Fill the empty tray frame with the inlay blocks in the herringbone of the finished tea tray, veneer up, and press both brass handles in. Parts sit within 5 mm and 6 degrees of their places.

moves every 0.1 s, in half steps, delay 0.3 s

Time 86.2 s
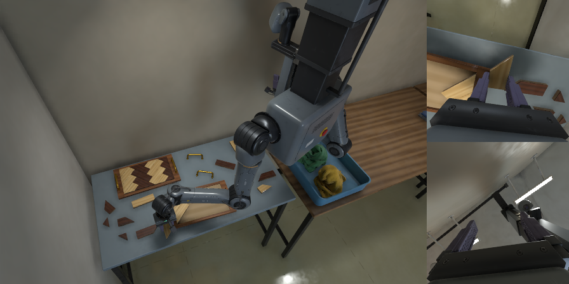C549 R592684534479402503431512429094e669751470 L455814389500600500406500465038e538762401

L527500522500538500500
L527500522500536500500
L529500523500536500500
L529502523500536498500e530496503
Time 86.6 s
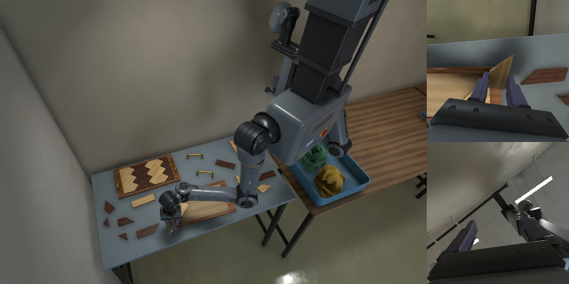C549 R591684534479402503431512429094e669751470 L462815394500600500400500493038e546762403

L527502522502536500500
L527500520502536500500
L531498521500536500500
L531498521500530500500e532492491
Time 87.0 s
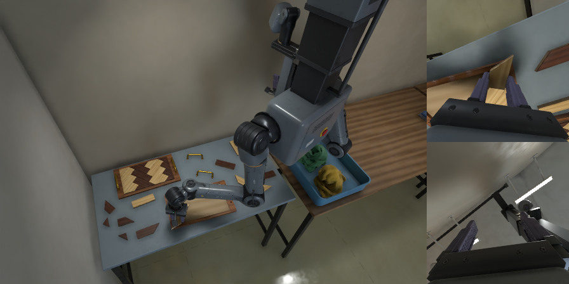C549 R592684534479402503431512429094e669751470 L468815399500600500402500521038e554761404

L531500521500520500500
L524504518500510500500
L517510511
L507514505
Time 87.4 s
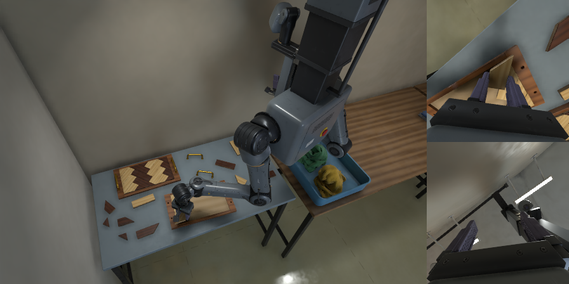C549 R592684534479402503431512429094e669751470 L475814404500600500410500544038e561760404

L502512502
L498506502
hold
hold
